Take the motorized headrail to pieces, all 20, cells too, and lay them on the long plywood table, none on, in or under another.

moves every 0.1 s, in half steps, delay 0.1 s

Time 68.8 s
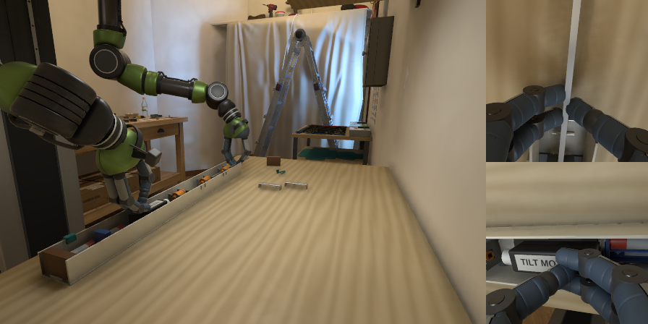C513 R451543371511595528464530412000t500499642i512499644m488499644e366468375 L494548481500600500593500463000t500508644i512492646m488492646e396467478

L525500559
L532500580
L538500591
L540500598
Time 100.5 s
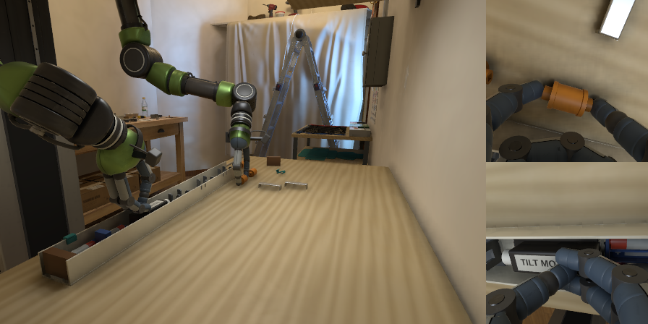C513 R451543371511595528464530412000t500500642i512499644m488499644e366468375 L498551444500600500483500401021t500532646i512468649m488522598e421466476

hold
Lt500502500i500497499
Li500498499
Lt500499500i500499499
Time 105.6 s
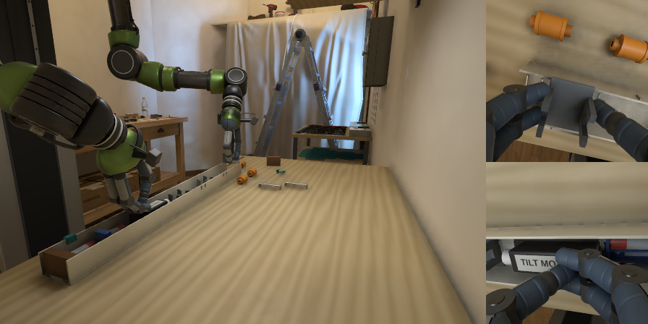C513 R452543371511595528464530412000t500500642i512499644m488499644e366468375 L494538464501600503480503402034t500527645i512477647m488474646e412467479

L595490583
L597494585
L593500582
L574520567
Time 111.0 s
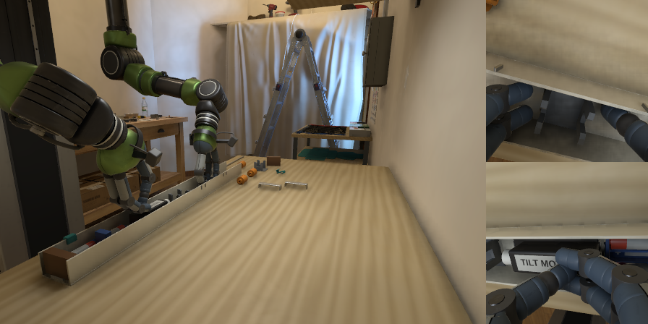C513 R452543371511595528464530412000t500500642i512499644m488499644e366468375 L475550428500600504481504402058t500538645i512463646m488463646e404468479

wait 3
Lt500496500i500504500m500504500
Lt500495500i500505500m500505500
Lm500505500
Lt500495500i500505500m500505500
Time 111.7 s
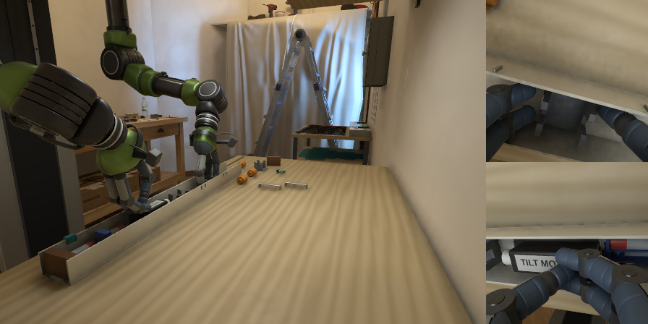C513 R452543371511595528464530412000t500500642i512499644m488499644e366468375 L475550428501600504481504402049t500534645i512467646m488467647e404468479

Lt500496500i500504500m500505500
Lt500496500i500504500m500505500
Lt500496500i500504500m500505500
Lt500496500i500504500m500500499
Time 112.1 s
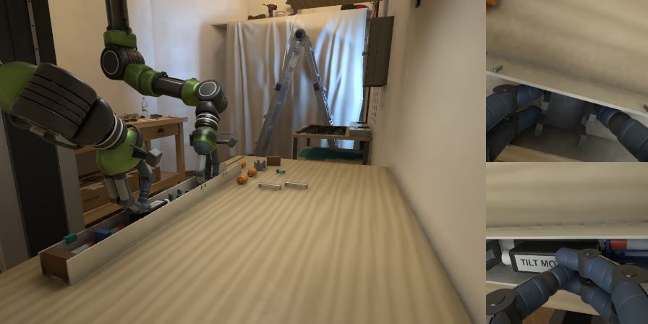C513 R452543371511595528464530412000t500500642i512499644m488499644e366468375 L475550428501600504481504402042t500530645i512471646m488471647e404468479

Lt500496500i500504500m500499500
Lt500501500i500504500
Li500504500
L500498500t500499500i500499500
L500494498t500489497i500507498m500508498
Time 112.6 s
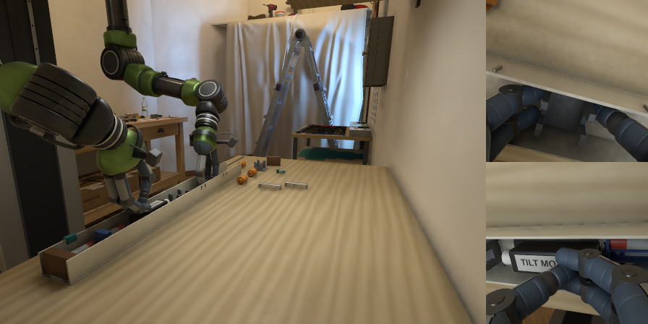C513 R452543371511595528464530412000t500500642i512499644m488499644e366468375 L475550428501600504481504402040t500529645i512475647m488470647e404468479

L500490498t500479493i500514496m500516496
L500486498t500473489i500520493m500521494
L500472500t500475490
L498458500t500475491i500521493m500521494
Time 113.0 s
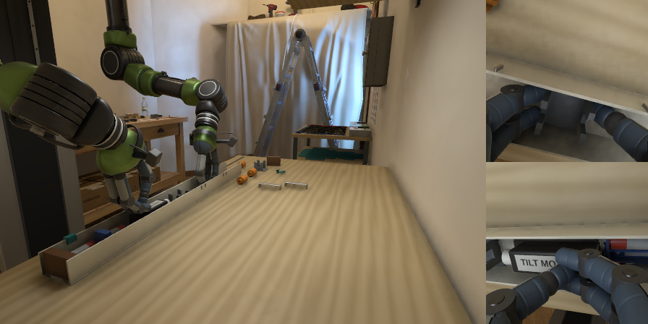C513 R452543371511595528464530412000t500500642i512499644m488499644e366468375 L475549428501600504481504402035t500525644i512475646m488472646e404468479

L498450500t500476491
L498450500
L500464500
L500480500
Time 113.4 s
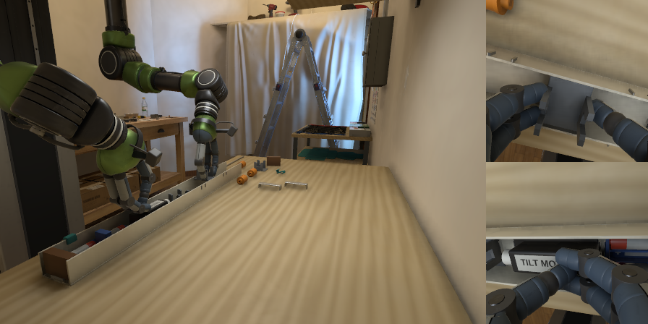C513 R452543371511595528464530412000t500500642i512499644m488499644e366468375 L475540428501600503481503402035t500525644i512476646m488472646e402468480

hold
hold
hold
L517498508
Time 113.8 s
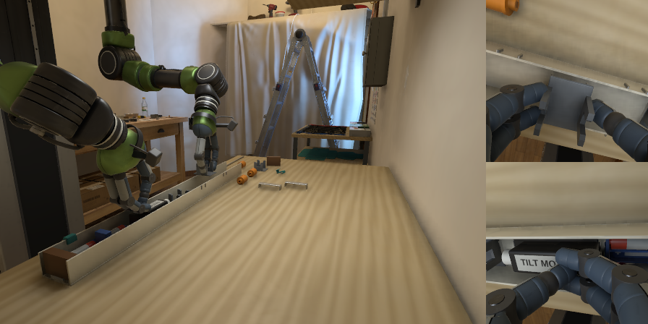C513 R452543371511595528464530412000t500500642i512499644m488499644e366468375 L475539428500600504481504402035t500525644i512476646m488472646e402468480

L537496517
L568494533
L590492546500502500500
L608490555
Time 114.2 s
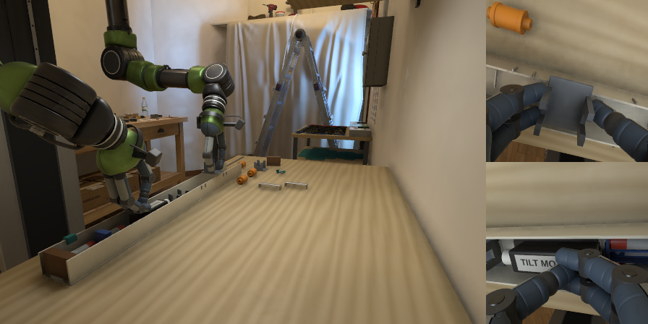C513 R452543371511595528464530412000t500500642i512499644m488499644e366468375 L486538434501600503480503402035t500525644i512476646m488472646e408468478

L615490559
L619492560500500500500
L619494562
L617496561
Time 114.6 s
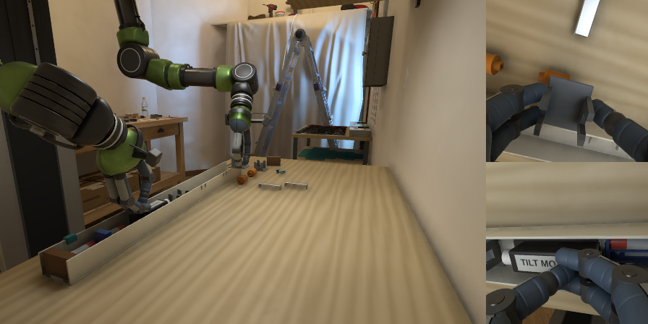C513 R452543371511595528464530412000t500500642i512499644m488499644e366468375 L503537442500600503480503402035t500525644i512476646m488472646e423466475

L613500560
L591518549
L568540535
L537558519
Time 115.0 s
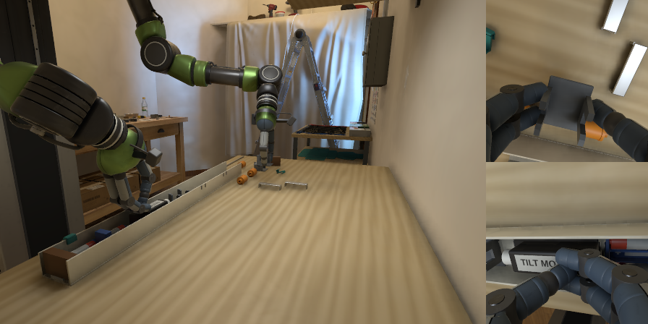C513 R452543371511595528464530412000t500500642i512499644m488499644e366468375 L520541452500600503480503402034t500525644i512476646m488472646e440461475

L517562508
L504554501
L498542500
L499524498
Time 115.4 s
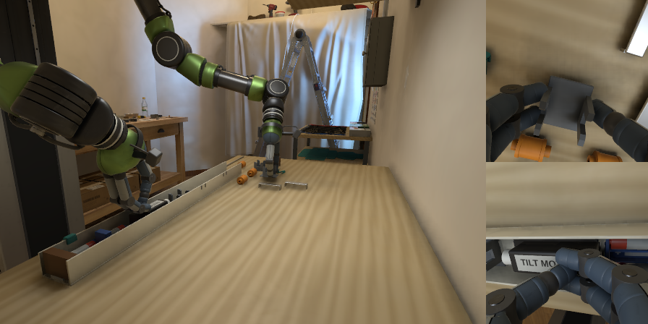C513 R452543371511595528464530412000t500500642i512499644m488499644e366468375 L521549452500600503480503402034t500525644i512476646m488472646e446458475

L498512500
hold
hold
hold
L499502498t500488497i500511497m500511498
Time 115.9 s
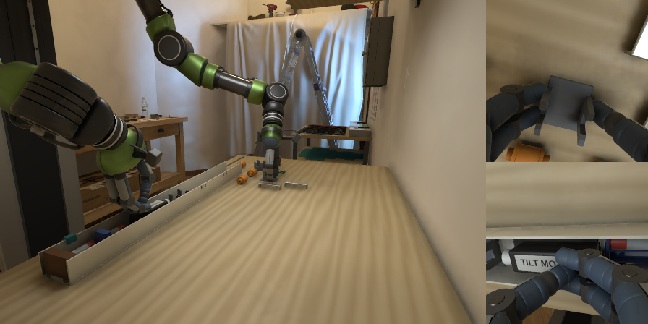C513 R452543371511595528464530412000t500500642i512499644m488499644e366468375 L521551452500600503480503402034t500525644i512476646m488472646e447458475

Lt500499500i500501500m500501500
Lt500501500i500499500m500499500
L500500500t500502500i500497500m500497500
L500490500t500503500i500496500m500496500
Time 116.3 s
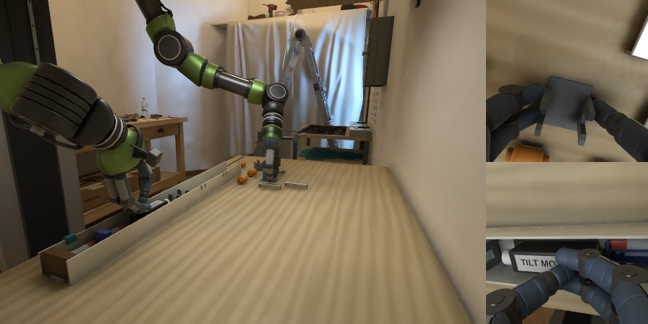C513 R452543371511595528464530412000t500500642i512499644m488499644e366468375 L521551452501600503480503402039t500528644i512473646m488470647e447458475

L500476500t500508500i500490500m500492500
L498456500t500510501i500490500
L498440500m500496500
L498440500
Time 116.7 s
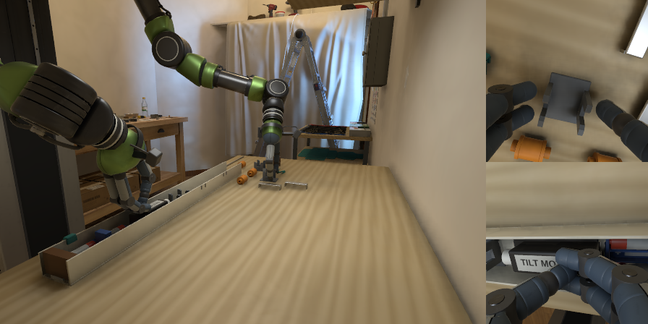C513 R452543371511595528464530412000t500500642i512499644m488499644e366468375 L521544452501600503480503402057t500537645i512463646m488463647e444459475

L499448498
L498468500
hold
hold
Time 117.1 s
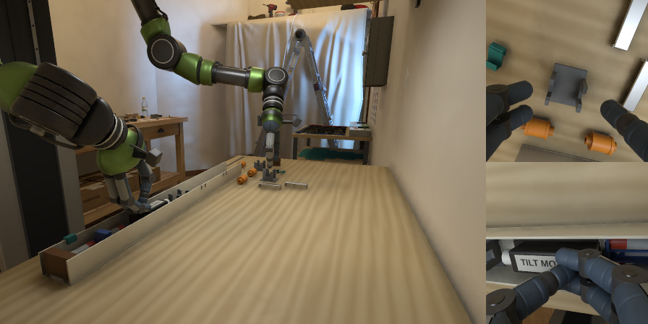C513 R452543371511595528464530412000t500500642i512499644m488499644e366468375 L521539452501600503480503402058t500538645i512463646m488463647e441460475

hold
hold
R496506501t500512494i500492496m500492496 L480498489498502500500t500495500i500505500m500505500
R495494503t500483506i500520505m500520505 L456498477496506501500
R497478505t500452507i500552505m500552505 L421498460494508501500t500495500m500505500
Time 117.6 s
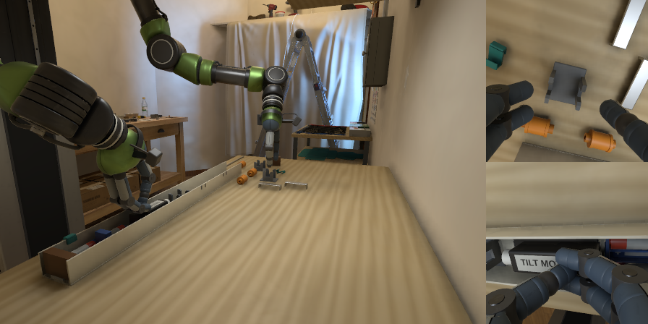C513 R452543371511596527464529412000t500495644i512503645m488503645e365468376 L518539450500600502478502402051t500534645i512466646m488467647e439462475

R498464508496500501500t500444505i500560503m500560503 L395496450491512502500t500495500i500505500m500505500
R501468515484500506500t500455500i500556499m500556499 L376496443491512502500t500495500i500505500m500505500
R501484521472498512500t500473496i500546494m500546494 L369496437491514504500t500495500m500505500
R510492527466498514500i500518496m500518496 L368496435489514503500t500495500i500505500m500505500
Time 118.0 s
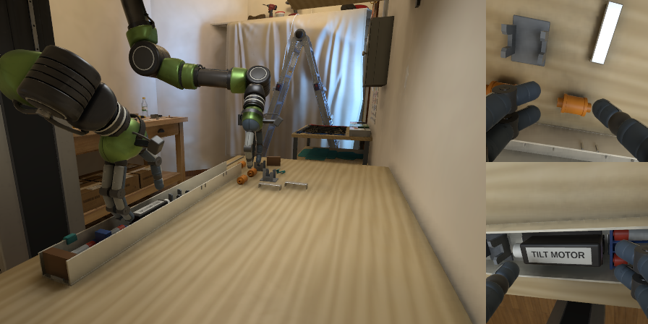C513 R452539373508598521463522410102t500442647i512561647m488561647e363468377 L501538442500600498473498404042t500529646i512471646m488471647e423466476

R511496530466498514500i500503499m500503499 L369498437489514503500t500495500i500505500m500505500
R512500528470498511500i500496501m500496501 L372500440489514503500t500495500m500505500
R507500522478500507500i500496501m500496501 L382506445489512503500t500495500i500504500m500505500
R503500515486500505500 L411530460t500495500i500504500m500505500
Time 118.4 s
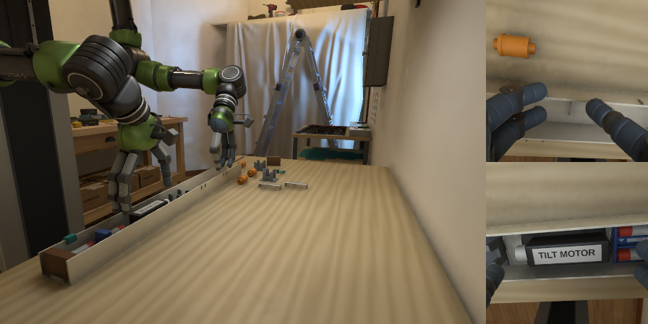C513 R454539376500600503463503407112t500436646i512565646m488565646e364468376 L481538432498600492465492407030t500524645i512475646m488477647e407468478

L446556477495504503500t500495500i500504500m500505500
L476572490498502501500t500495500i500504500m500505500
L491572496t500495500i500504500m500505500
R500500500 L498560500t500495500i500504500m500505500
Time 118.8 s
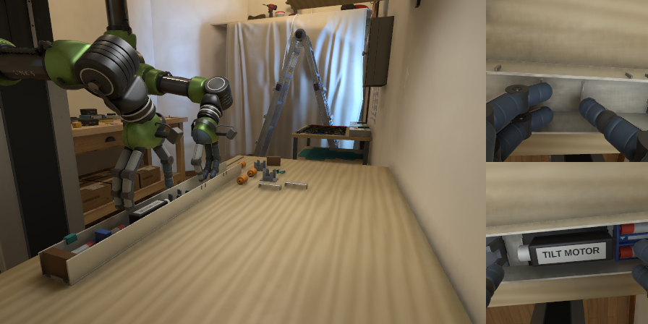C513 R454538377499600500463500407111t500436646i512564646m488564646e364468376 L474548428496599490464490407019t500518645i512480646m488483647e405468479

L498544500t500495500i500504500m500505500
L498526501t500495500i500504500m500505500
L494522501t500495500
Lt500495500i500501502m500501502
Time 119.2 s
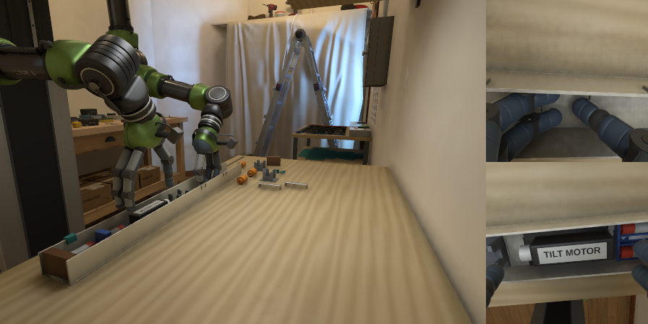C513 R453538378499600500463500407111t500436646i512564646m488564646e364468376 L475551429497599490463490407007t500512645i512486645m488490645e407468478

Lt500495500i500501502m500501502
Lt500495500m500501502
Lt500495500i500501502m500502502
Li500502502m500502502
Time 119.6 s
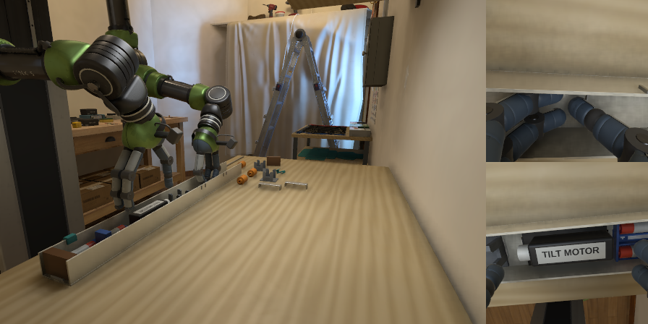C513 R453538377500600501463500407111t500436646i512564646m488564646e364468376 L474551428497599490463489408001t500509646i512488645m488493645e407468478

Lm500503501
R504500501 Li500503501
Li500503501
Li500503501
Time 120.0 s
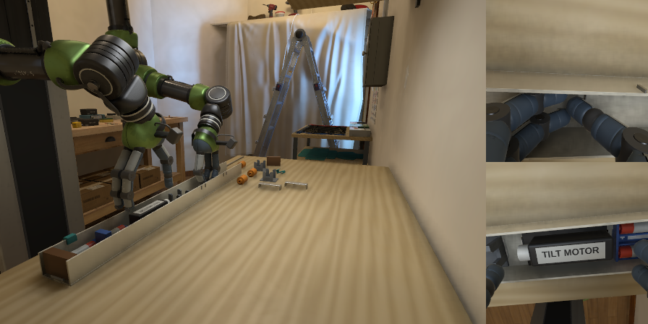C513 R454538377500600501463500407111t500436646i512564646m488564646e364468376 L474551428497599489463489408000t500508646i512493646m488497646e407468478

Li500503501
Lt500494497i500501499m500503499
Lt500484492i500508496m500510495
Lt500476486i500514492m500517491
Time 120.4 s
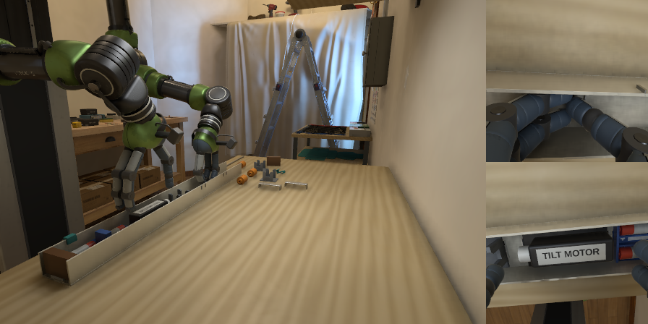C513 R454539377500600501463500407111t500436646i512564646m488564646e364468376 L474551427496599489463488408000t500505643i512497644m488499644e407468478

R501508502 Lt500476486i500515492m500517491
R501520504498498500500
R501532506
R501538504 Lt500480489
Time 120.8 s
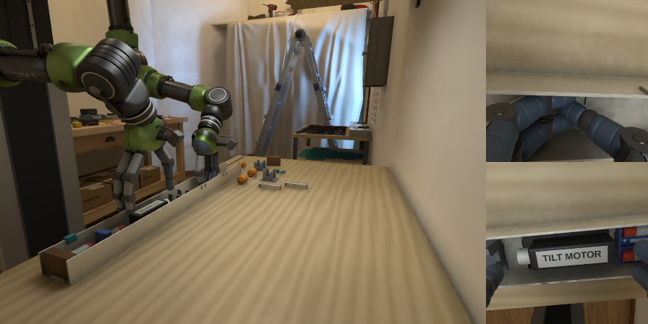C513 R454541377499600500464500407111t500436646i512564646m488564646e365468376 L474552428496599489463489408000t500502642i512499644m488500644e407468478

R501536504
R501532502
R501524502
hold
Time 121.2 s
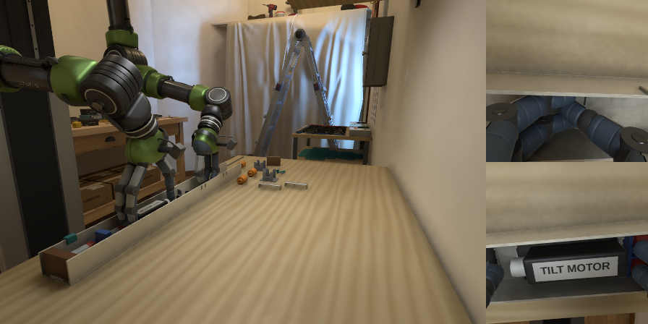C513 R454547378500600500464500407111t500436646i512564646m488564646e366468376 L474552428496599489463489408000t500502642i512499644m488500644e407468478

hold
hold
hold
Rt500504500i500494501m500494501
hold
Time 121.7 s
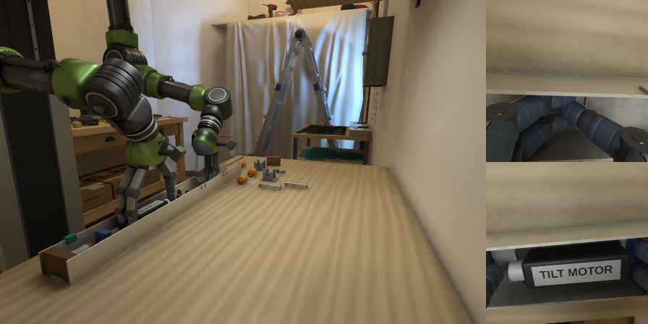C513 R454547378499600499464499407112t500436646i512564646m488564646e367468376 L474552428497599489463489408000t500502642i512499644m488500644e407468478

Rt500504500
Rt500504499i500494500m500494500
Rt500504499i500494500
Rt500504500i500494501m500494501
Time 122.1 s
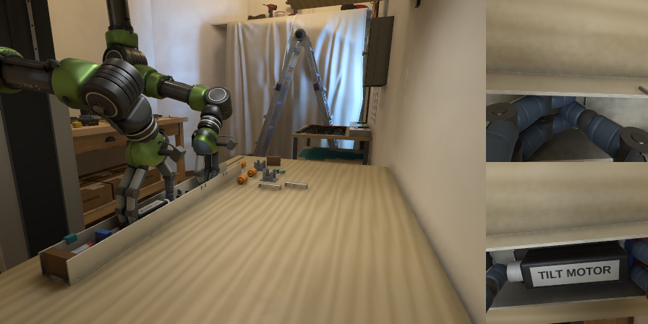C513 R454547378499600499464499407101t500443645i512560646m488561646e367468376 L474552428497599489463489408000t500502642i512499644m488500644e407468478

Rt500501501i500493501m500493501
Rt500501501i500493501m500493501
hold
R500504502t500499500i500493501m500493501
hold
Ri500499501
R499502504m500493501
R499498504
R499494504
R500490502t500505501i500496501m500495501
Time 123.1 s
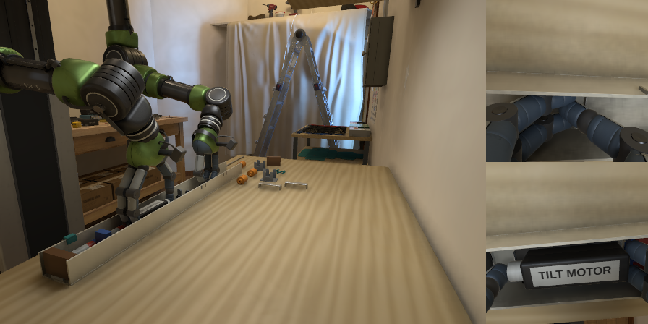C513 R454547378500600499464499407099t500441646i512558647m488557646e366468376 L474552428496599489463489408000t500502642i512499644m488500644e407468478

R500480502t500517501i500487501m500486501
R501464502t500528499i500478500m500478500
R501450502t500530498i500476500m500475500
R501440502m500474500
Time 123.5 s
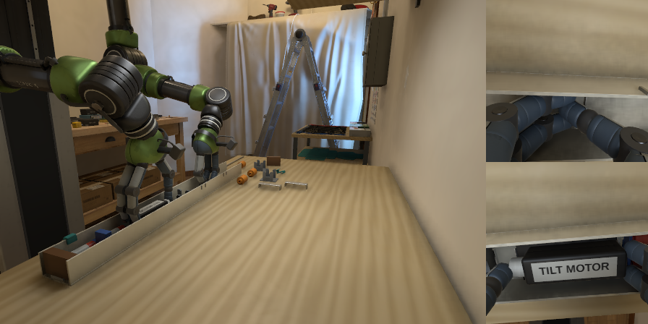C513 R454544378500600500464500407091t500447646i512556647m488555647e365468376 L474552428496599490463489408000t500502642i512499644m488500644e407468478

R499452504t500524495i500474497m500474497
Rt500524492i500474494m500474494
R500488502t500500501i500497499m500498500
Rt500497504i500498502m500499502
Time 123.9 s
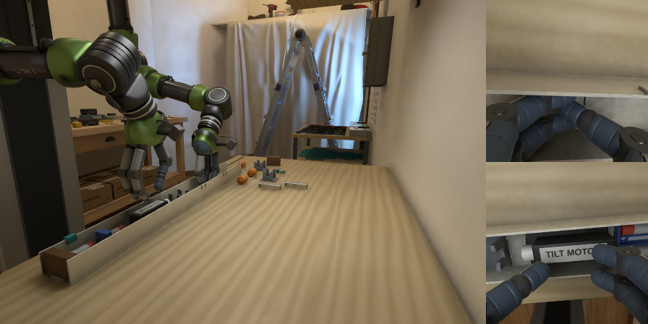C513 R454537378500600500464500407019t500485640i512521644m488520644e364468376 L474552428497599489463489408000t500502642i512499644m488501644e407468478

Rt500495505i500501503m500501503
Rm500497501
Rt500504500i500495500m500496500
Rt500505500i500494500m500495500
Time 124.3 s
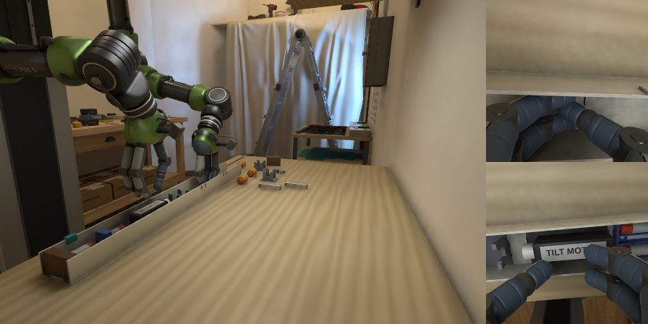C513 R454537378500600500464500407025t500479645i512522647m488521647e364468376 L474552428496599489463489408000t500502642i512499644m488501644e407468478

Rt500505500m500495500
Rt500504500i500495500m500495500
Rt500505500i500494500m500495500
Rt500505500m500495500
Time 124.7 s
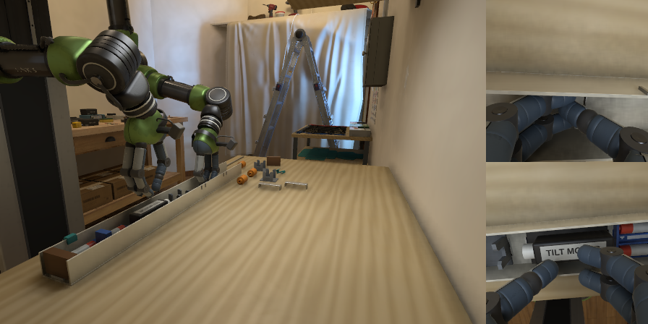C513 R454537378500600500464500407013t500486645i512515647m488515647e364468376 L474552428496599489463489408000t500502642i512499644m488501644e407468478

Rt500505500i500494500m500495500
Rt500505500i500494500m500495500
Rt500505500i500494500m500495500
Rt500498500i500502500m500502500
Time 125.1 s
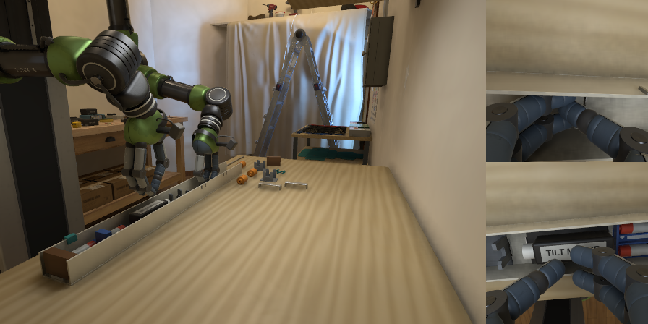C513 R454537378500600500464500407002t500491645i512510647m488510647e364468376 L474552428496599489463489408000t500502642i512499644m488501644e407468478

R500506502t500486500i500512500m500511500
R500514502t500478500i500521500m500520500
R500514502t500474500i500526500m500526500
Rt500472500i500527500m500527500
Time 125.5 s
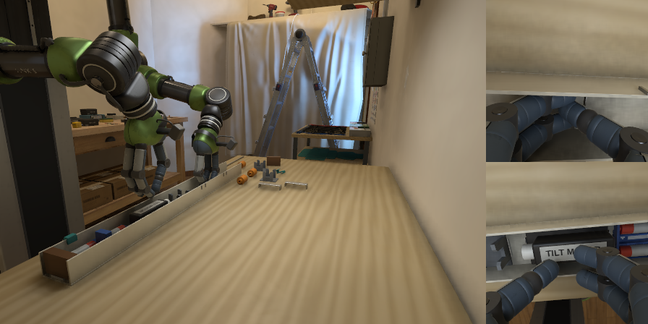C513 R454538378500600500464500407028t500476646i512522647m488522647e364468376 L474552428497599489463489408000t500502642i512499644m488501644e407468478

Rt500472500i500529500m500529500
Rt500472500i500529500m500529500
Rt500480499i500521499
hold
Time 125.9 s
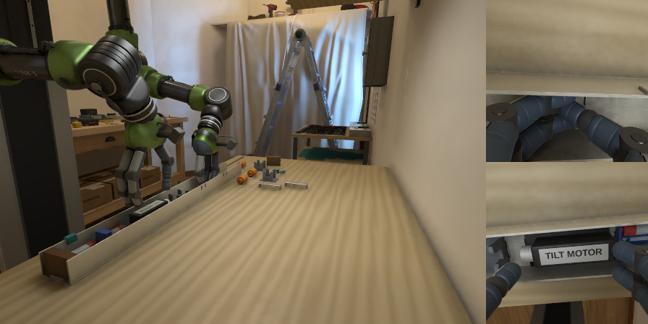C513 R454539378500600500464500407096t500443646i512556648m488556648e364468376 L474552428496599489463489408000t500502642i512499644m488501644e407468478

Rm500504499
R500506502
R500518502
R502530500
